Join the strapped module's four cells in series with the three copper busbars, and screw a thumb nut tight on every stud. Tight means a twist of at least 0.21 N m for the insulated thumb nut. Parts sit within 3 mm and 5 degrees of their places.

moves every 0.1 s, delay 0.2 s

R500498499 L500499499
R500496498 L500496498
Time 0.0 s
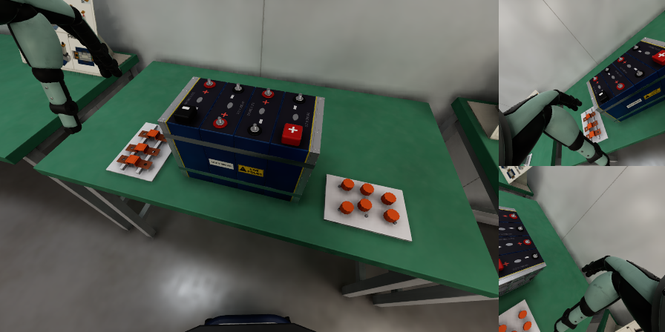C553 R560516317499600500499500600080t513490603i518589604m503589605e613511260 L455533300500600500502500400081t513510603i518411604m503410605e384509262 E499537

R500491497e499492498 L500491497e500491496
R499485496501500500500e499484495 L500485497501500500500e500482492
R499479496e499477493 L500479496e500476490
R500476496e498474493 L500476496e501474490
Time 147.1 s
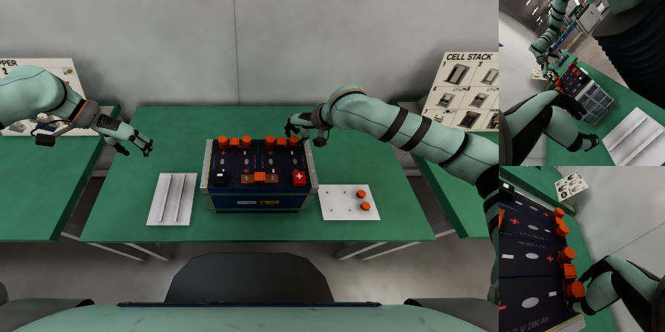C557 R532617349500600500433500575017t514519604i513561605m506536563e607572289 L424606330500600500400500498038t513486604i518435605m503435605e369545269 E500554

hold
R500500499t500499500i500499500
R500500499500501500500t501511497i502488497m500500499
R501500499500502500500t502524492i503477491m500500497
R501499500500503500500t504532487i505469486
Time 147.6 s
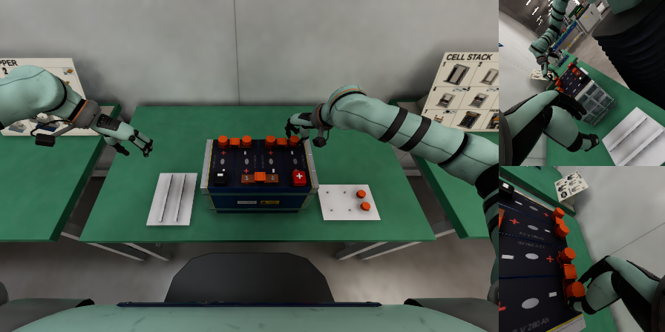C557 R532617350500600500434500575014t513520605i513558606m506536563e607573289 L424606330500600500400500498038t513486604i518435605m503435605e369545269 E500554

R501499500500504500500m500500497
R501499499500505500500t504532486m500500497
R501499499500509500500
R501499499500514500500m500500497
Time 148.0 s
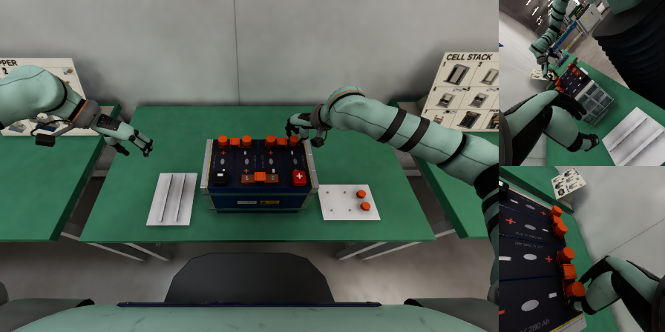C557 R532618350500600499437500578011t513522604i513555605m506537560e607573289 L424606330500600500400500498038t513486604i518435605m503435605e369545269 E500554

R500499499500518500500
R500499499500520500500
R500499500501519500500m500500498
R500499500501518500500
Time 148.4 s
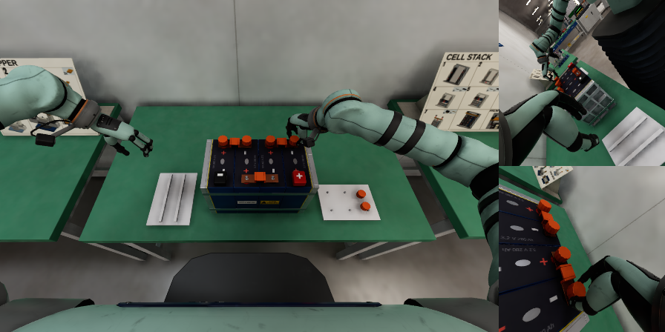C557 R532618350499600499453501588011t509522604i514555605m506537556e605574290 L424606330500600500400500498038t513486604i518435605m503435605e369545270 E500554

R500499500500517500500t513532486m500500498
R500498500500515499500
R501498500500510499500
R501499500500506500500t517532486m500501499
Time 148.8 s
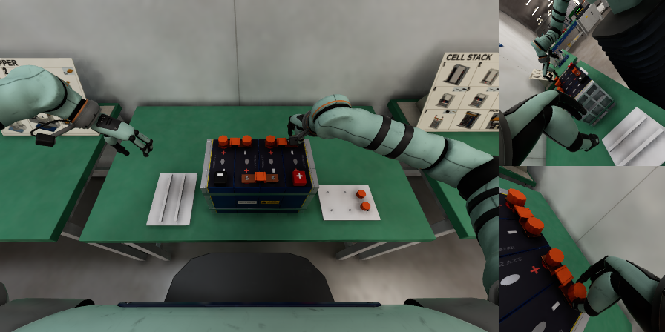C557 R531618350499600500479500598010t504523603i515554605m506537554e602577291 L424606330500600500400500498038t513486604i518435605m503435605e369545270 E500554

R501499499500505500500
R502499499500505500500t519533486i503473487
R502499499500505500500
R501499499500499500500t520533485
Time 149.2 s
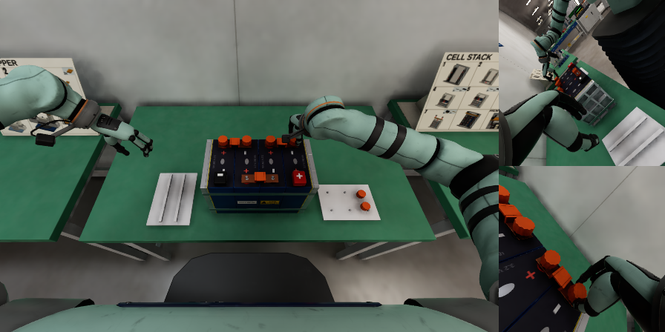C557 R531618350499600500490500599010t503523603i515554605m506537553e600577292 L424606330500600500400500498038t513486604i518435605m503435605e369545270 E500554

hold
R501499499500499500500
R500499499t520533485
hold
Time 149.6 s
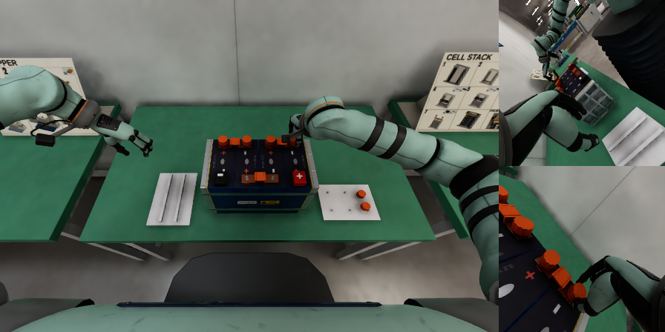C557 R531618350499600500490500599011t505522603i515554605m506538553e600577292 L424606330500600500400500498038t513486604i518435605m503435605e369545269 E500554

Rt513520494i501484494
Rt501502500i500498500
R500498499t500499500i500501500
Rt501499500i500501500
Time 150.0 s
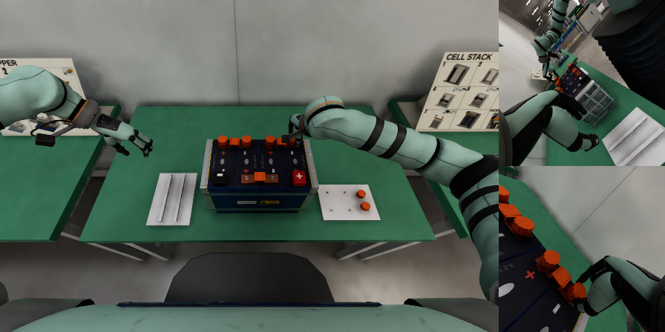C557 R531618350499600500489500599011t505522604i515554605m506538553e600577292 L424606330500600500400500498038t513486604i518435605m503435605e369545269 E500554

R503492498500500500500t502498500i500502500
R507480496500498500500t502498500i500502500
R518475493500494500500t503492500i499508500m500499503
R534480488500489500500t505492501i498510500m500500505
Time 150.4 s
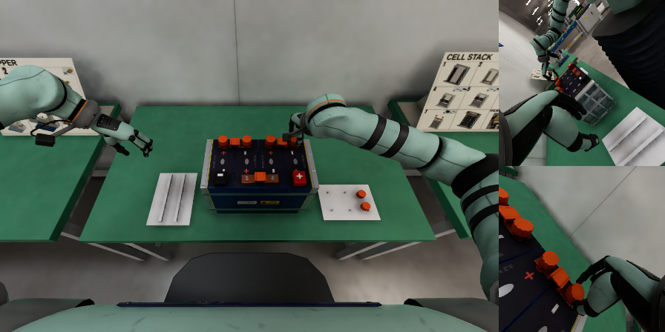C557 R531615349500600500489500599016t505519604i515558606m506538553e601577292 L424606330500600500400500498038t513486604i518435605m503435605e369545269 E500554

R547488484500486500500t505495501i498507500m500500505
R552495481500485500500t504498501m500500505
R553499481499485500500t503500500m500500504
R552501483499485500500m500499504
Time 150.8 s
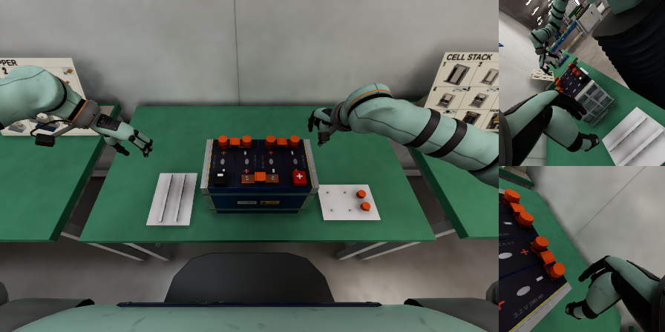C557 R544608345500600500475500597027t509512604i514566606m506537557e614569283 L424606330500600500400500498038t513486604i518435605m503435605e369545269 E500554

R552504484499485500500
R552508483499485500500
R551513483500486500500
R548520484500487500500
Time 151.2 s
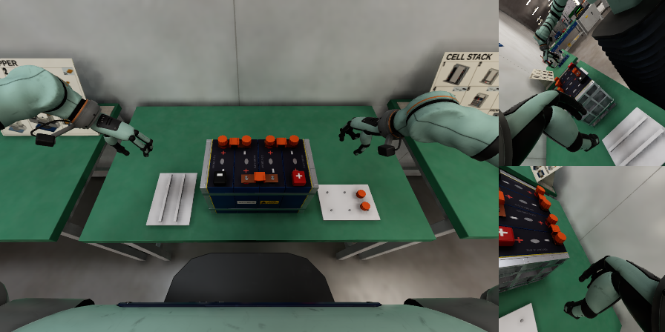C557 R570610337500600499451501587026t512512604i513566605m506536562e627557264 L424605330500600500400500498038t513486604i518435605m503435605e369545270 E500554

R544527485500489500500
R537534487
R530541489
R524547492
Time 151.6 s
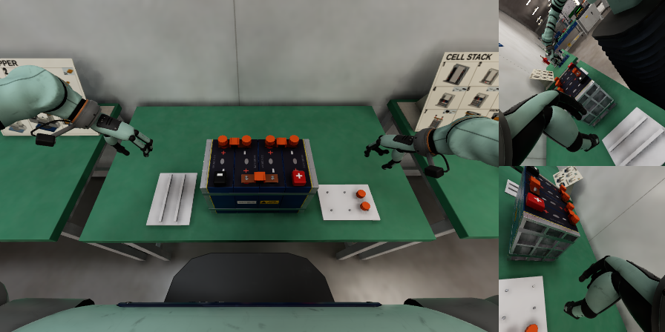C557 R590620330499600500437500577026t512512604i513566605m506536562e631551252 L424605330500600500400500498038t513486604i518435605m503435605e369545270 E500554

R517550495
R509550497
R503545498
R500539498
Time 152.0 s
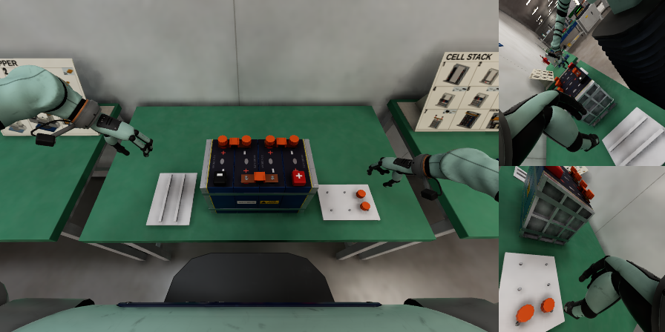C557 R599642328499600499437500577026t512512604i513566605m506536562e630563249 L424605330500600500400500498038t513486604i518435605m503435605e368545270 E500554

R499528498
R499513499
hold
hold
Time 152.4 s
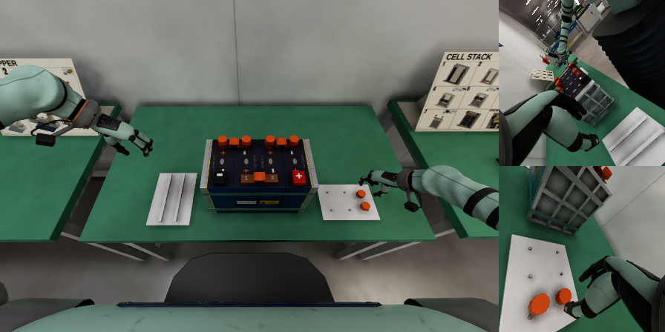C557 R600657327499600499436500577026t512512604i513566605m506536562e626576249 L424605330500600500400500498038t513486604i518435605m503435605e368545270 E500554

hold
hold
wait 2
R500497500
hold
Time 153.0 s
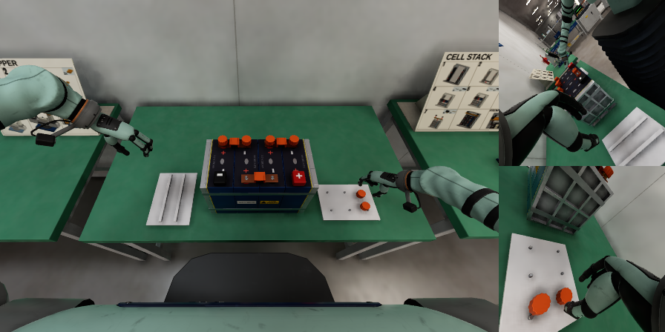C557 R600658327500600499436500577026t512512604i513566605m506536562e626577250 L424605330500600500400500498038t513486604i518435605m503435605e369545270 E500554

hold
hold
R499511501
R499524502
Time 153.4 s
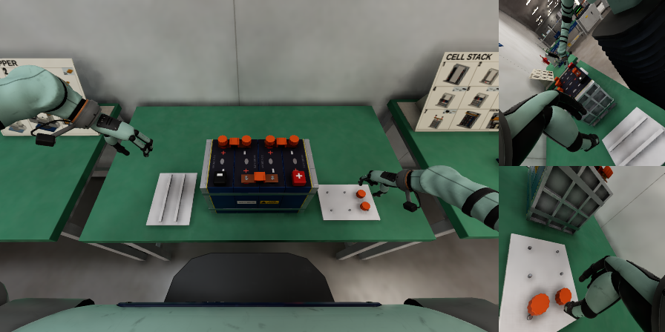C557 R600657327500600499436500577026t512512604i513566605m506536562e626577250 L424605330500600500400500498038t513486604i518435605m503435605e369545270 E500554

R499525501
R499520500
R500511499
hold
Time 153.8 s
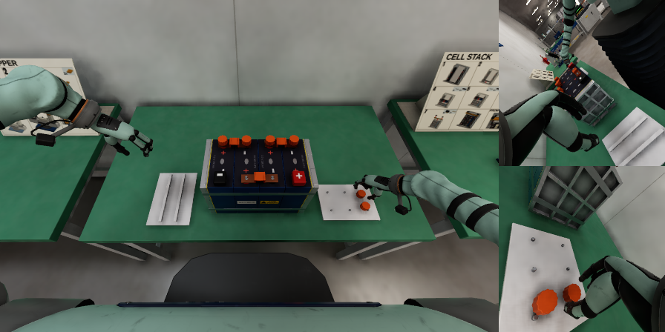C557 R600667328499600499436500577026t512512604i513566605m506536562e623583251 L424606330500600500400500498038t513486604i518435605m503435605e369545270 E500554

hold
hold
Rt501505500i500495500
hold
R500499500i499495500
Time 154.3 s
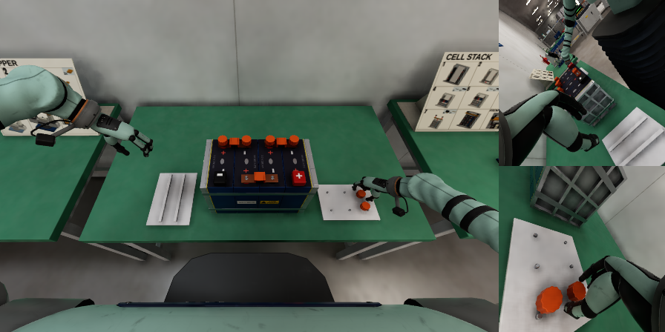C557 R600669328500600499436500577026t512512604i513566605m506536562e621586251 L424605330500600500400500498038t513486604i518435605m503435605e369545270 E500554

R501500500t500504500i499495500
Rt500504500i500495500
Rt500504500i500494500
Rt500504500i500494500
